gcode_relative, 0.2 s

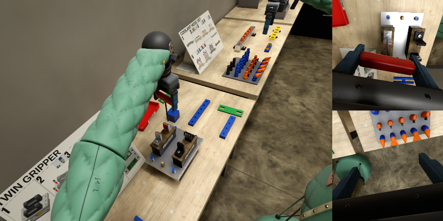R 513 -671 318, 0 0 -100, 0 -100 0, 110. L 699 6 285, 0 0 -100, -98 20 0, 83. Base. Camera 376 408 738, 45 -56 -70, -83 -54 -11

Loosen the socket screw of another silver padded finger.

T2 G91 G1 X0.5 Y0.3 Z0.1 A0.0 B0.0 C-23.8 S60.1
